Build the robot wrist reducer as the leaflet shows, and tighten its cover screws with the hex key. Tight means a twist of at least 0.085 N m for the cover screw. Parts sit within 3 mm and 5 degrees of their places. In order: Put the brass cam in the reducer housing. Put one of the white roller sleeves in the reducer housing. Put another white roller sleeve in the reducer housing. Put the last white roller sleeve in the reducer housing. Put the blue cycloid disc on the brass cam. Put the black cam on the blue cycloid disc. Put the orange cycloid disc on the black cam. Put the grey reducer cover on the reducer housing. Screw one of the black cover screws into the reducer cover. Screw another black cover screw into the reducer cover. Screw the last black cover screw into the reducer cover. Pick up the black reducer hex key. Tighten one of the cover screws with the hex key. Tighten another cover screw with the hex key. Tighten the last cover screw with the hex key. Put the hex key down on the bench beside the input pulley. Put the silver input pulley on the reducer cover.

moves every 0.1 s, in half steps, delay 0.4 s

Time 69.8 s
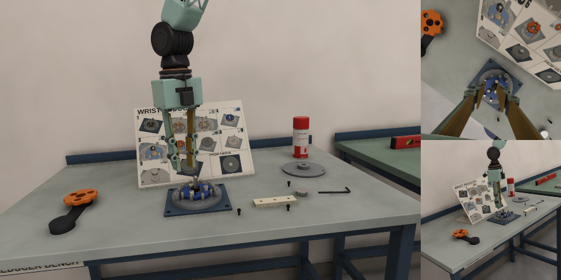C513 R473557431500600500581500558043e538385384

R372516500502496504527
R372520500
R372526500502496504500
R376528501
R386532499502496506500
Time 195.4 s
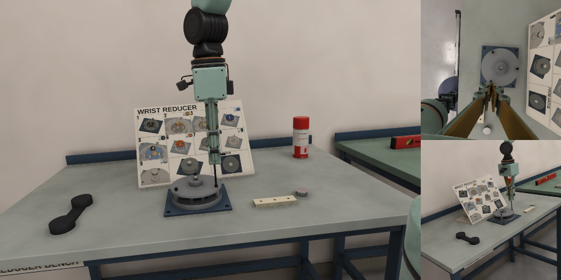C513 R499553423500600499502501600004e538367378

R500504500500500502500
hold
hold
R500504500500534500500
R500504500500568500500
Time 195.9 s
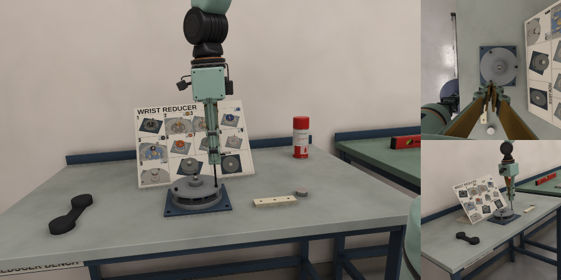C513 R499553423500600500506500600004e538367378

R500504500500580500500
R498504498500574500500
R500504498502546500500
hold
R500504500
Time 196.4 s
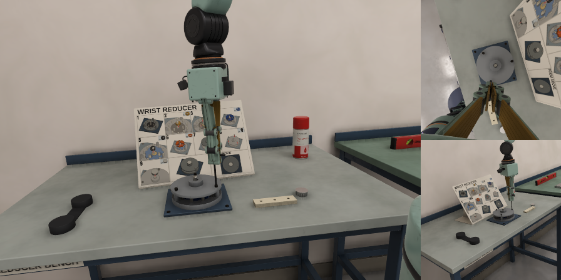C513 R499553423500600500537500593004e539367378

R498504502498502500500
hold
R500504500
R500504500502498502500
R500498500500486500500
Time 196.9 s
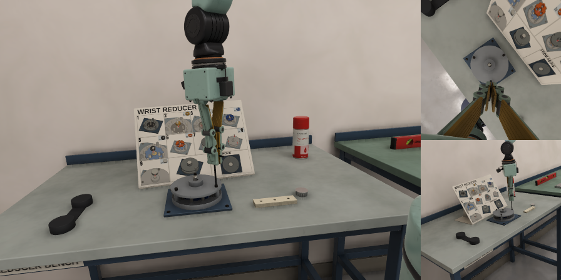C513 R499553422500600500561500580004e539367378

R500492500500470500500
R500492500500450500500
R500496500500434500500
R500502502500428500500
R500500500500428500500
